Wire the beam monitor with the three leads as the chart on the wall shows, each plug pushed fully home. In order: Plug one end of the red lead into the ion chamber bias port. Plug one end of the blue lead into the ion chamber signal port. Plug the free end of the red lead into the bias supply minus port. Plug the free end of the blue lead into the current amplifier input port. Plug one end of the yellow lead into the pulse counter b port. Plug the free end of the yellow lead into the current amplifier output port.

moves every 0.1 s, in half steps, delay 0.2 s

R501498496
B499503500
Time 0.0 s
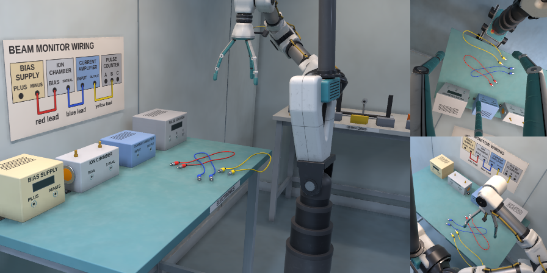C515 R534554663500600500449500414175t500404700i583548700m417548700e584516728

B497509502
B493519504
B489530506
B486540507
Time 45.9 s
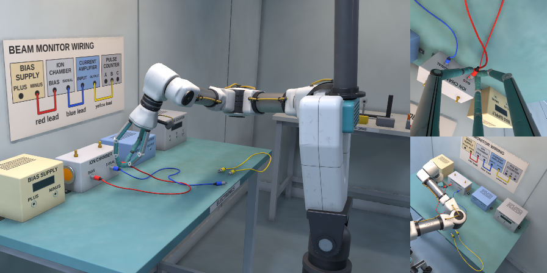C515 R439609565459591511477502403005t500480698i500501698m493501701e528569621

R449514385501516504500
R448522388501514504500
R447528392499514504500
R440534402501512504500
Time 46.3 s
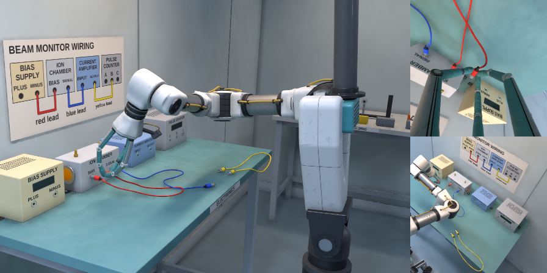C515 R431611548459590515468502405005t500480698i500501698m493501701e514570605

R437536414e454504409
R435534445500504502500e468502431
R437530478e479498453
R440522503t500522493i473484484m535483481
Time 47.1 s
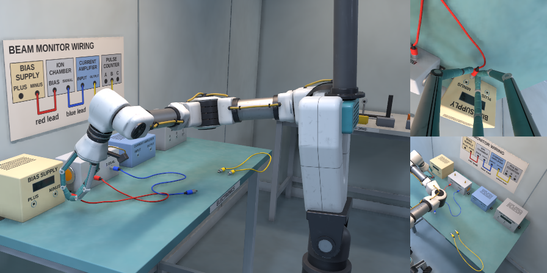C515 R413621529460590518461501408005t500480698i500501698m493501701e502571582

R491498504
hold
hold
hold
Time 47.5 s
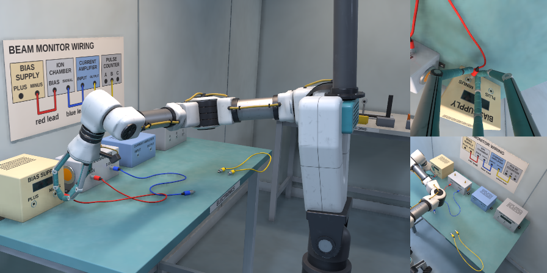C515 R407622532459590518461501408005t500480698i500501698m493501701e502570581

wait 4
R496502501t500524491i470482481m538481478
R491504506500498502500t500526491i468481480m539480477
R487504507m540480477
R487502505t500525491
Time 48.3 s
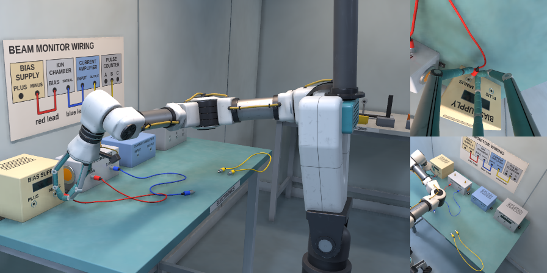C515 R406622532459589518461501408005t500480698i500501698m493501701e502570581

R487498505500498500500
R488496502
R487494505
R487494507m540480476
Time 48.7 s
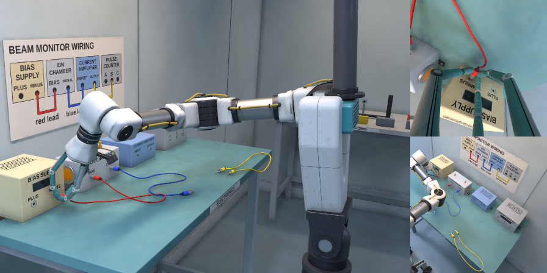C515 R404623533459589518462501407005t500481698i499501698m494501701e502571580

R485496507t500529489i464478476m544477472
R483496509t500533487i460476472m548475468
R481496510t500536484i456473467m551473463
R480496510
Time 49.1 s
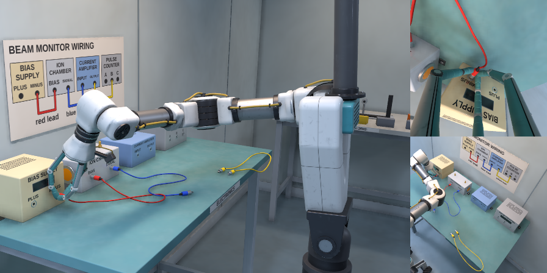C515 R403623534459590517462501407004t500481698i500501698m494501700e501570580

hold
R489496506
R493496503
R496496503
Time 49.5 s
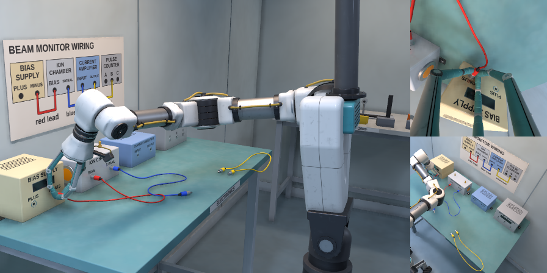C515 R402623534459590517463501407004t500481697i500501698m495501700e501570579

R498496502
hold
hold
Rm551473463
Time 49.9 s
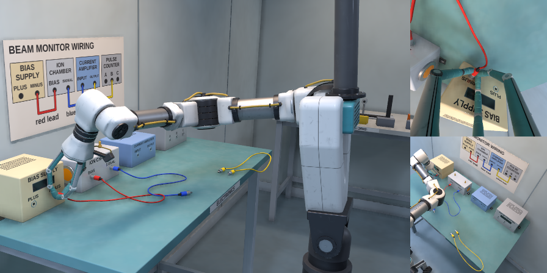C515 R402623534459590517463501407004t500481697i500501698m495501700e501570579

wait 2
Rt500489500i506502502m500504498
Rt500485500m500506497
Rt500485500m498508497
R498498500t500492501i500501500m496507498
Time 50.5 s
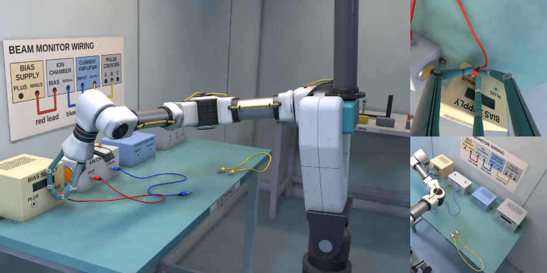C515 R402623534459589517463501407005t500480697i501501698m494501700e501570580

Rt500504500m492504502
Rt500508500m490500505
Rt500507500m493493504
Rm495488503
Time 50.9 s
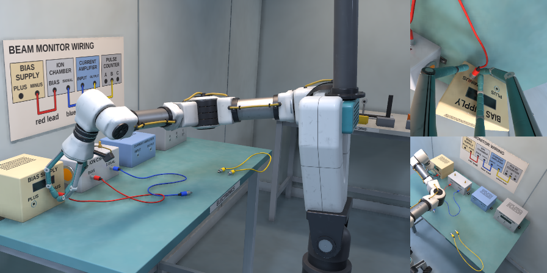C515 R401623535458589517463501407020t500466697i507503700m498507696e501570580

Rm494485502
Rt500501500m493488503
Rm492492502
Rm492497501
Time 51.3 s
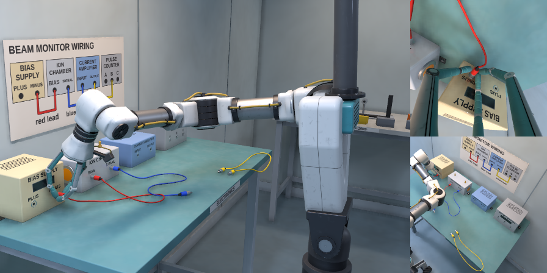C515 R401622534458589517463501407012t500474697i507503700m496501699e501570580

Rm493502498
Rm492507498
R504486501m493509498
R511464496m492510499
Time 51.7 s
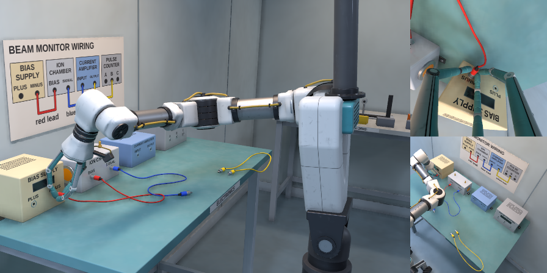C515 R401623534458589517463501407012t500475697i506503700m495500700e501570580

R526444495500502500500m491509501
R545438501502504500500m493504504
R561450509502514498500m501496503
R564470514500528498500t500497501m506493501
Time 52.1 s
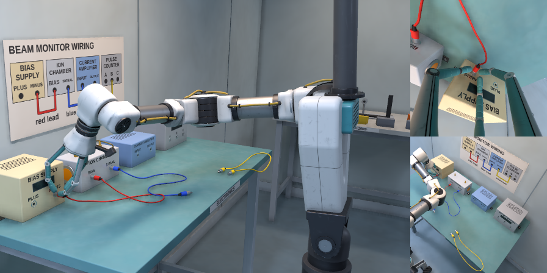C515 R403617534458589518462500407019t500475697i506503700m488511698e501568581

R560484515500542498500t500496502m507494499e503498507
R556494516499548496500t500495502m504497499e500496500
R554496516499550496500m502498499e496476501
R554496514499552496500e496458503
